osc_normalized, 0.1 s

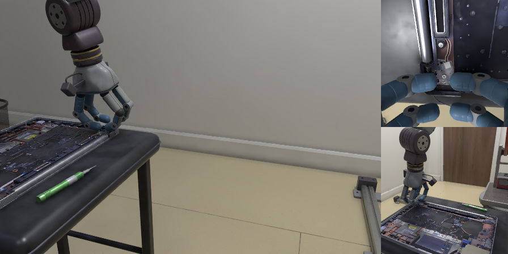R 789 -384 493, -11 -16 -98, 99 -3 -11, 12, tips 18 -15 130, 18 13 130, -18 13 130, -18 -14 130. Camera 374 237 751, 31 -89 -34, -94 -33 0

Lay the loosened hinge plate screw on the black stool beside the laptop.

[-0.002, 0.000, -0.004, 0.000, 0.000, 0.000, 0.93, 0.000, 0.000, 0.000, 0.000, 0.000, 0.000, 0.000, 0.000, 0.000, 0.000, 0.000, 0.000]
